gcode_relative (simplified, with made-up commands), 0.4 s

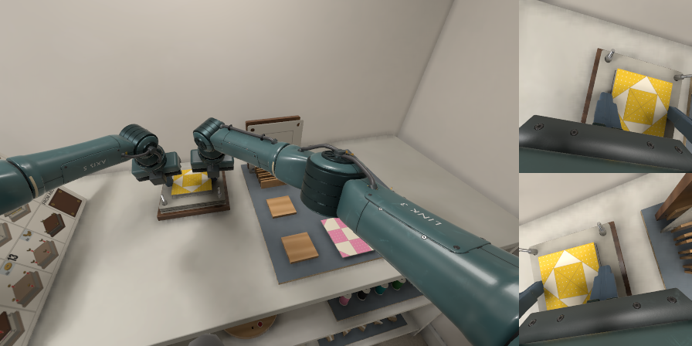R 681 10 57, 43 5 -90, -1 -100 -6, 0. L 680 142 57, 42 -5 -91, 1 -100 6, 0. Base. Head -12 38. Camera 114 -17 497, 77 -16 -61, -20 -98 0

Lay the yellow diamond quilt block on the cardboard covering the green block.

T1 G91 G1 X0.1 Y0.7 Z-0.9
